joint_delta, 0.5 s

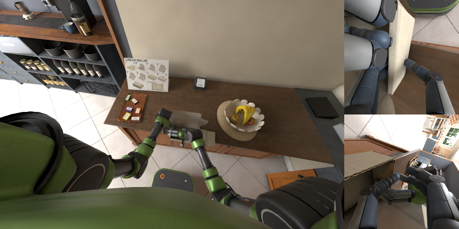R joints -26 -8 97 12 -63 -72, 423 84 90, 13 87 -47, -31 48 82, 14, tips 0 -13 143, 12 18 146, -12 18 146. L joints -13 4 85 -12 -92 -76, 478 86 31, 1 -47 -88, -1 88 -47, 6, tips 0 13 143, 12 -10 145, -12 -10 145. Torso joints 764. Base. Camera 98 12 925, 50 9 -86, 18 -98 0

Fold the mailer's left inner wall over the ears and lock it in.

R498499516495482507518t500482504i500500500m500500500 L492494513501489516507t500504500i500497500m500496500 B500500500
